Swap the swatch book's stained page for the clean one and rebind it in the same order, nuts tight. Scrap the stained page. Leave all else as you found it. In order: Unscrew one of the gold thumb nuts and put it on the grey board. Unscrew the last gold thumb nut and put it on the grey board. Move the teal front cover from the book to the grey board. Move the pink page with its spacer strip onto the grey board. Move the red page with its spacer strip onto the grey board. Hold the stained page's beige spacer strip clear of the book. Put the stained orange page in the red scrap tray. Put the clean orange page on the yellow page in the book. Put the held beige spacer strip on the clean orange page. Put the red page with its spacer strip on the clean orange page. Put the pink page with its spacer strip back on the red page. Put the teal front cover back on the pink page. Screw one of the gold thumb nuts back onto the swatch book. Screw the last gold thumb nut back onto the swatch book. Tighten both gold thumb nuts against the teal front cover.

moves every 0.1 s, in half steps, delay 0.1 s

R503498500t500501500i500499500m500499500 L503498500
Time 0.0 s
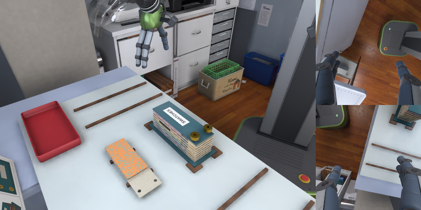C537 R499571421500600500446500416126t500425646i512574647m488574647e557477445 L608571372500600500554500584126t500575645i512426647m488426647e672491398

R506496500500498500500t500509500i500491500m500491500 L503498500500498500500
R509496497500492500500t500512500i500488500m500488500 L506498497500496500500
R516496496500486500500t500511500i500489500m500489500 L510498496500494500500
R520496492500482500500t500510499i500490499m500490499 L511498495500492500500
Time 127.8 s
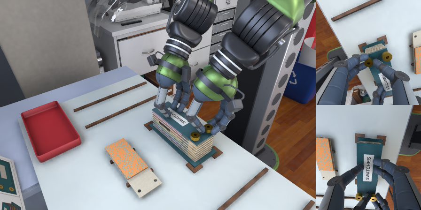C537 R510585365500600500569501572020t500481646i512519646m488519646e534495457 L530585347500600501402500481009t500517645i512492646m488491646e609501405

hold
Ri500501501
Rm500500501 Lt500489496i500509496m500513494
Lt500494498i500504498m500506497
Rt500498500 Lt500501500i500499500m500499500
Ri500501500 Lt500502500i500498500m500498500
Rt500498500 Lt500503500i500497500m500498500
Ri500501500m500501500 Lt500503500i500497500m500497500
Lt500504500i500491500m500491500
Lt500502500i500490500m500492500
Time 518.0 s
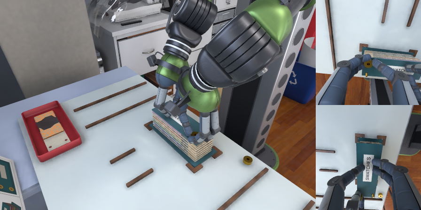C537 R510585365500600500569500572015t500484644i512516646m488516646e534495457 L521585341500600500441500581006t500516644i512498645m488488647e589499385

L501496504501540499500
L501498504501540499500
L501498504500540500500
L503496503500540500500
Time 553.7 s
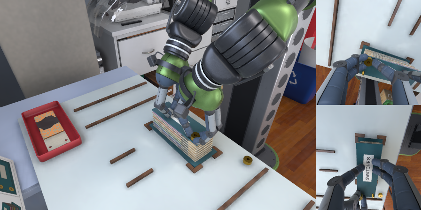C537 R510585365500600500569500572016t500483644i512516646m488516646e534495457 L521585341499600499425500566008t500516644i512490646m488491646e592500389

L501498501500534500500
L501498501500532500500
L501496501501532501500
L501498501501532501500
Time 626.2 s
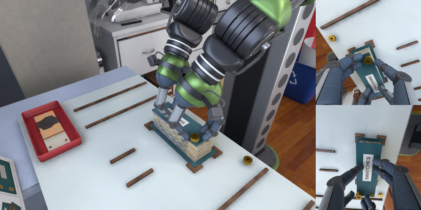C537 R510585365500600500569500572020t500481646i512518647m488517646e534495456 L521584341501600500401501483028t500523646i512478647m488478647e600501397

L501500501500480500500
hold
L501500501
R501504501
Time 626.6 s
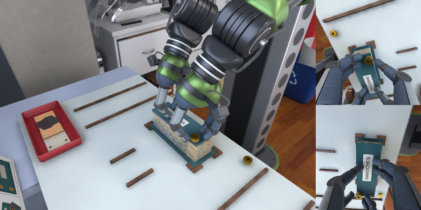C537 R510585365500600500569500572020t500481646i512518647m488517646e534495456 L521584341501600501404501472028t500523646i512478647m488478647e601501398

hold
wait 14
L501500499
L503502497
L501504499
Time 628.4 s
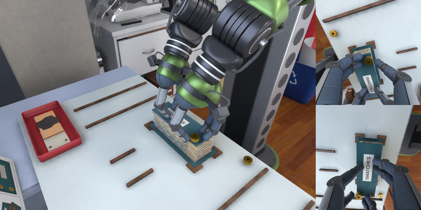C537 R510585365500600500569500572020t500481645i512518646m488517646e534495456 L521584341501600501404501472028t500523646i512478647m488478647e601501398

L500504500
L501504501
L501504501
L501506501
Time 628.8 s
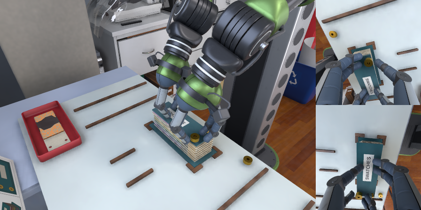C537 R510585365500600500569500572020t500481645i512518646m488517646e534495456 L522585340501600501404502472028t500523646i512478647m488478647e600501398

hold
hold
hold
hold
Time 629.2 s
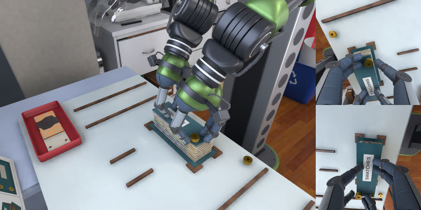C537 R510585365500600500569500572020t500481645i512518646m488517646e534495456 L522585340502600501404502472028t500523646i512478647m488478646e600501397

hold
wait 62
L499502501
L497500503
hold
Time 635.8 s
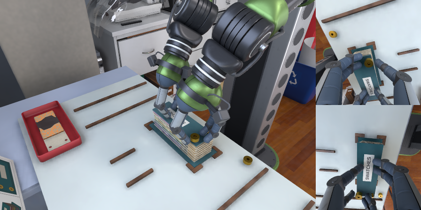C537 R510585365500600500569500572020t500481645i512518647m488517646e534495456 L522585340502600501404502472028t500523646i512478647m488477646e600501397

hold
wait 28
Lt500494500i500505500m500504500
hold
Lt500494500i500505500m500504501
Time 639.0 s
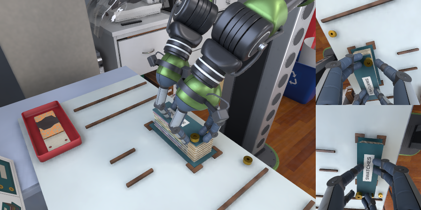C537 R510585365500600500569500572020t500481645i512518646m488517646e534495456 L521585341502600501404502472026t500522646i512479647m488478646e600501397

L499500501t500494500i500505500m500504501
Lt500494500i500505500m500504501
Lt500494500i500505500m500506500
Lt500493500i500506500m500506500
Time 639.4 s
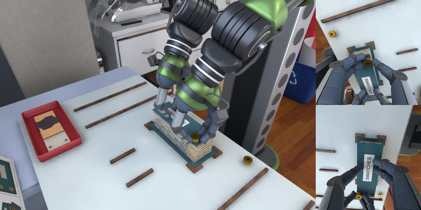C537 R510585365500600500569500572020t500481645i512518646m488517646e534495456 L521585340501600501404501472014t500515646i512484647m488483647e600501397

Lt500493499i500506500m500507499
Lt500492499i500506500m500507500
Li500507499m500507499
Lt500497499i500508499m500504499
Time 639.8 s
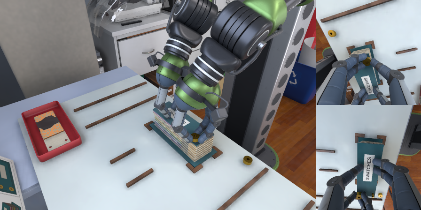C537 R510585365500600500569500572020t500481645i512518646m488517646e534495456 L521585341501600500404501472007t500512647i512488648m488487647e600501397

Lt500490496i500507497m500507497
Lt500481491i500513494m500513494
R500502503 Lt500475487i500516492m500519492
Lt500477487m500520491
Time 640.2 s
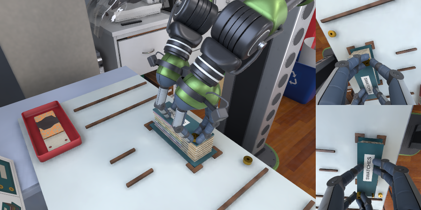C537 R510585365500600500569500572020t500481645i512518646m488517646e534495456 L521585340501600500404501472001t500509646i512494646m488488647e600501397

hold
Lt500483491i500502499m500518492
Lm500507497
Lt500497500
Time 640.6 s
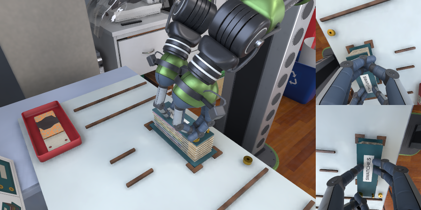C537 R510585365500600500569500572020t500481646i512517646m488517646e534495456 L520584341501600500404501472000t500491636i512508640m488505640e600501397

Li500501500
Lt500503503i500499502m500497503
Lt500507505i500496503m500494504
Lt500510506i500493504m500492505
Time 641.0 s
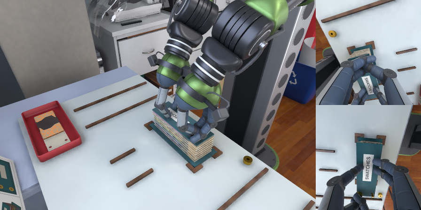C537 R510585365500600500569500572020t500481646i512518646m488517646e534495456 L521584340501600501404501472000t500489637i512508640m488507639e600501397

Lt500511506i500492504m500491505
Lt500507504i500495503m500494504
Lt500499500i500501500m500500501
Lt500496498i500504498m500503499
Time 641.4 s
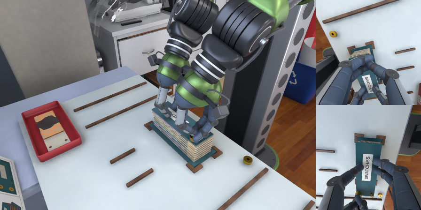C537 R510585365500600500569500572020t500480646i512518646m488517646e534495456 L521583340501600500404501472000t500498642i512501644m488501643e600501397

Lt500499499i500502499m500501500
L503518506t500503502i500498501m500497502
Lt500502501i500499500m500498501
Lt500500501m500499501
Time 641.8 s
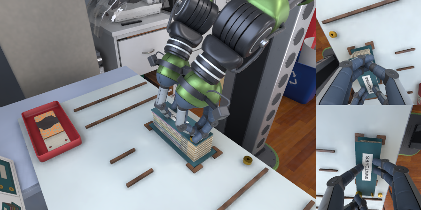C537 R510585365500600500569500572020t500480646i512518646m488517646e534495456 L521583340501600500404501472000t500496641i512503644m488502643e600501397

Li500501500
Lt500497498i500503499m500502499
Lt500502501i500499501m500498501
Lt500504502i500498502m500497502
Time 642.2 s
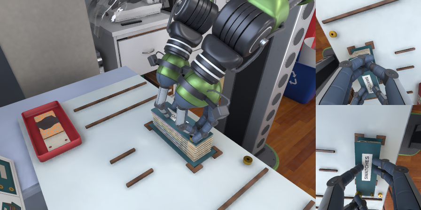C537 R510585365500600500569500572020t500480646i512518646m488517646e534495456 L521583340501600500404501472000t500494640i512504643m488503642e600501397

Lt500501501i500501500m500499501
Li500501499
Lt500501501i500499500m500499501
Lt500488493i500508495m500507496
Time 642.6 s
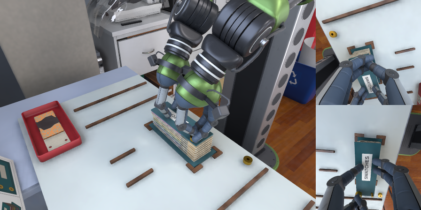C537 R510585365500600500569500572020t500480646i512518646m488517646e534495456 L521583340501600500404501472000t500496641i512503643m488503643e600501398

Lt500500501i500500501m500499501
Lt500504502i500498502m500497502
Lt500513506i500491505m500490505
Lt500512506i500491504
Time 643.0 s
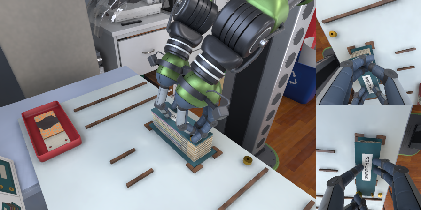C537 R510585365500600500569500572020t500480646i512518646m488517646e534495456 L521583340501600500404501472000t500494640i512504643m488504642e600501397

Lt500504502i500497501m500497502
Lt500494497i500506497m500505499
Lt500489494i500510495m500508496
Lt500484491i500513493m500511494
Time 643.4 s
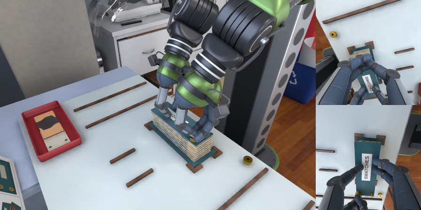C537 R510585365500600500569500572020t500480646i512518646m488517646e534495456 L521583340501600500404501472000t500498642i512501644m488501644e600501398

Lt500500501i500501500m500499500
Lt500509505i500494503m500493504
Lt500516508i500488506m500488507
hold
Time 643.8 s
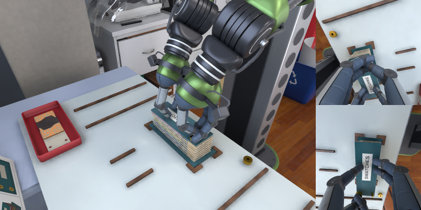C537 R510585365500600500569500572020t500480646i512518646m488517646e534495456 L521583340501600500404501472000t500494640i512504643m488504642e600501398

Lt500502501i500499501m500498502
Lt500494497i500506497m500504498
Lt500490494i500509495m500508496
Lt500484491i500512493m500511494
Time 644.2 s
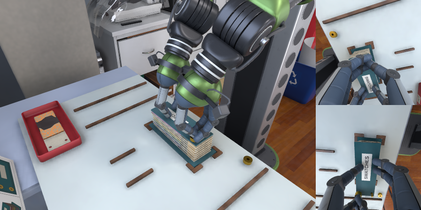C537 R510585365500600500569500572020t500480646i512518646m488517646e534495456 L521583340501600500404501472000t500498642i512501644m488501644e600501398

Lt500497498i500504498m500503499
Lt500502502i500499501m500498502
Lt500513507i500491505m500490506
Lt500510506i500493505m500491505
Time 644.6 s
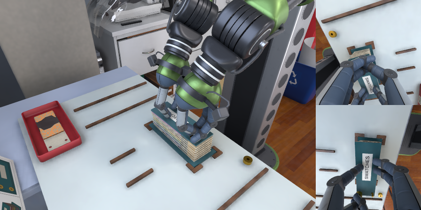C537 R510585365500600500569500572020t500480646i512518646m488517646e534495456 L521584340501600500404501472000t500492638i512506641m488507641e600501397

Lt500508504i500494503
L506516506t500507503i500495502m500493503
L506514506t500513503i500489502m500487503
L504512507501500496500t500520503i500482502m500481503
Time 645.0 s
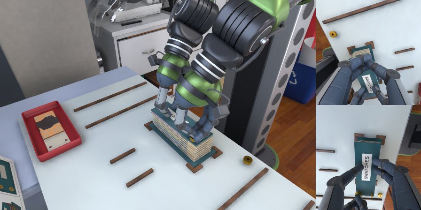C537 R510585365500600500569500572020t500480646i512518646m488517646e534495456 L521583340501600500404501472000t500500643i512499645m488500644e600501398

L504512507503500492500t500521502i500481501m500480502
L503512506503500489500t500517502m500484502
L500506503502500490500t500508501i500493500
L497498500502500493500m500497500
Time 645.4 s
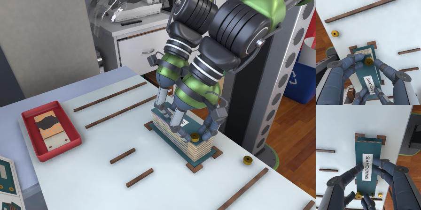C537 R510585365500600500569500572020t500481646i512518646m488517646e534495456 L522585341505600502404506472025t500522645i512480646m488480647e599501397

hold
hold
hold
hold
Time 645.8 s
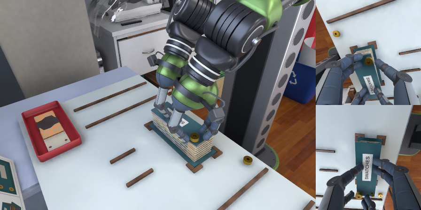C537 R510585365500600500569500572020t500481646i512518646m488517646e534495457 L521584341508600502404508472028t500523646i512479646m488478646e598501396

hold
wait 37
L501502501
L501504501
hold
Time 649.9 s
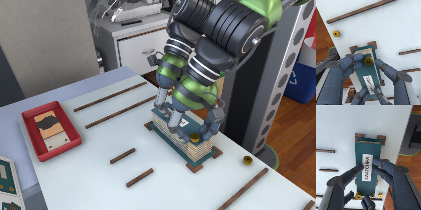C537 R510585365500600500569500572020t500481646i512518646m488517646e534495456 L521584341508600502404508472028t500523646i512478646m488478646e598501396

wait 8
Lt500499500m500501500
Lt500495500i500505500m500505500
hold
Lt500495500m500505500
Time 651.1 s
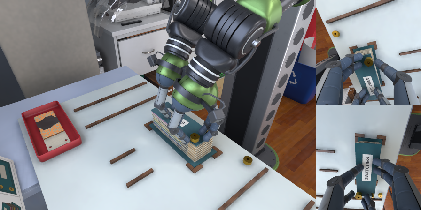C537 R510585365500600500569500572020t500481646i512518646m488517646e534495456 L521585341508600502404508472026t500522646i512479646m488479646e598501396

Lt500495500i500505500m500505500
Lt500495500i500505500m500505500
Lt500495500i500505500m500505500
Lt500494500i500505500m500505500
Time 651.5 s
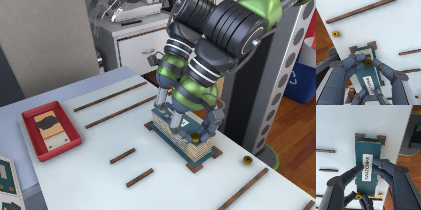C537 R510585365500600500569500572020t500481646i512518646m488517646e534495456 L521585341508600502404508472014t500517646i512485647m488485647e598501396

Lt500494500i500505500m500505500
Lt500493499i500506500m500506500
L503504500t500492499i500507499m500506499
Lt500492499i500508499m500504500
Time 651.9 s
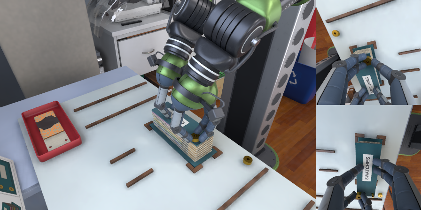C537 R510585365500600500569500572020t500481646i512518646m488517646e534495456 L521584341507600502404508472008t500514647i512487648m488489647e598501396

Lt500496498i500505498m500504498
Lt500492496i500508497m500507497
Lt500489495i500509496m500511496
Lt500488496i500508497
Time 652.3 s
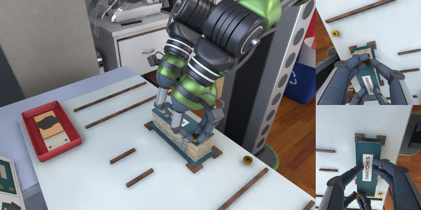C537 R510585365500600500569500572020t500481646i512518646m488517646e534495456 L521585341507600502404508472004t500512646i512492647m488490648e598501396

Lm500511496
hold
hold
L507504504500502497500
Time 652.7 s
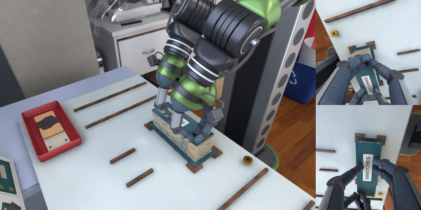C537 R510585365500600500569500572020t500481645i512518646m488517646e534495456 L520584340507600502405507471000t500509645i512497645m488489649e598501396

hold
hold
hold
hold
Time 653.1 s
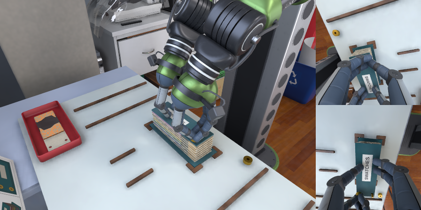C537 R510585365500600500569500572020t500481646i512518646m488517646e534495456 L521583341507600502405507471000t500505644i512500644m488494646e598501396

hold
hold
hold
hold
hold
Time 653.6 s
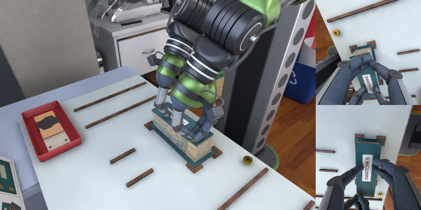C537 R510585365500600500569500572020t500481646i512518646m488517646e534495456 L521583341508600502405508470000t500505644i512500644m488495646e598501396

hold
hold
hold
hold
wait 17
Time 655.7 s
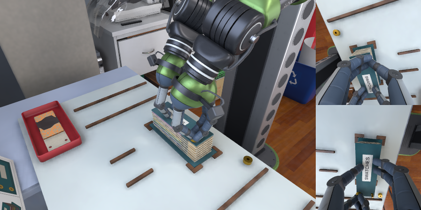C537 R510585365500600500569500572020t500481646i512518646m488517646e534495456 L521583341508600502405508470000t500505644i512500644m488495646e598501396

hold
hold
hold
hold
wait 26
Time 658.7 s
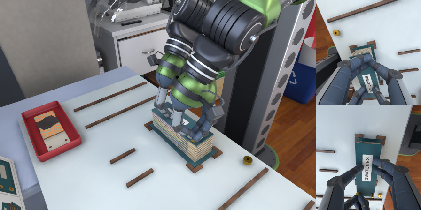C537 R510585365500600500569500572020t500481646i512518646m488517646e534495456 L521583341508600502405508470000t500505644i512500644m488495646e598501396

hold
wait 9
L507506502
L507502502t500501499i500494501m500500499
L506500500t500511500i500485502m500490500
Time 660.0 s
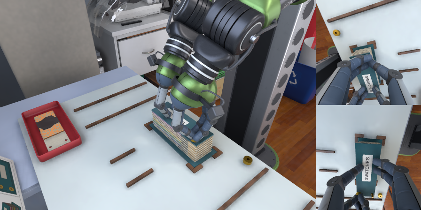C537 R510585365500600500569500572020t500481645i512518646m488517646e534495456 L521583341508600502405508470000t500505644i512500644m488495646e598501396

L506498500t500517501i500478503m500483501
Lt500516501i500481502m500484501
Lt500510501m500488501
Lm500495500
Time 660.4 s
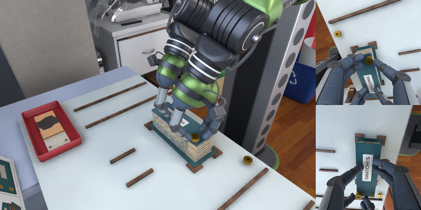C537 R510585365500600500569500572020t500481646i512518646m488517646e534495456 L522583341508600502404509472024t500522645i512480646m488480646e598501396

hold
hold
hold
hold
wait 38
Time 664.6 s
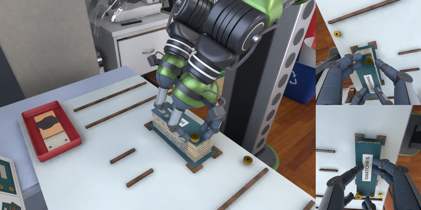C537 R510585365500600500569500572020t500481646i512518646m488517646e534495456 L521583341508600502404508472030t500524645i512477646m488477647e598501396

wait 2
L497502503
L496504501
L496508501
L499510501
hold
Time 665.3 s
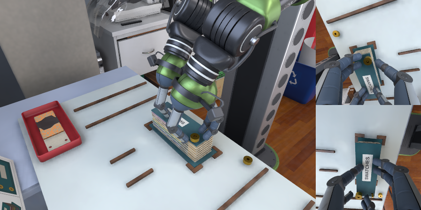C537 R510585365500600500569500572020t500481646i512518646m488517646e534495456 L521584341508600502404508472030t500524645i512477646m488477647e598501396

hold
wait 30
L503500503t500499500i500501500m500501500
L506500503t500496500i500504500m500504500
hold
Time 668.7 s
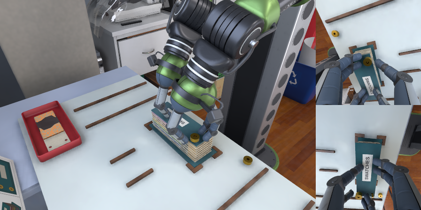C537 R510585365500600500569500572020t500481646i512518646m488517646e534495456 L521585341508600502404508472029t500524645i512477646m488477647e597501395

Lt500499500i500501500m500501500
Lt500493498i500505499m500506499
Lt500499500i500502500m500501500
Lt500494498i500504499m500505498
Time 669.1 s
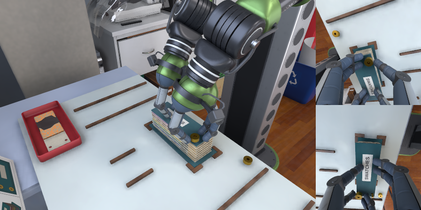C537 R510585365500600500569500572020t500481646i512518646m488517646e534495456 L521585341508600502404508472022t500520645i512480646m488481646e598501396

Lt500502501i500500501m500499500
hold
Lm500498501
hold
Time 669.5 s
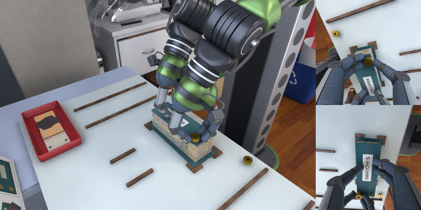C537 R510585365500600500569500572020t500481646i512518646m488517646e534495456 L521585341508600502404508472020t500519645i512482647m488482646e598501396

hold
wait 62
Lt500497500i500504500m500503500
Lt500493498i500506498m500505499
Lt500498500i500503500m500502500
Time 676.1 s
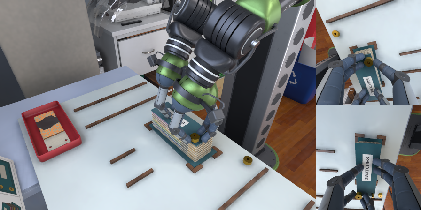C537 R510585365500600500569500572020t500481646i512518646m488517646e534495456 L521585341508600502404508472018t500519645i512483647m488483646e598501396

Lt500492497i500507498m500506498
Lt500485494i500512496m500512496
Lt500499500i500501500m500501500
Lt500495499i500504499m500503500
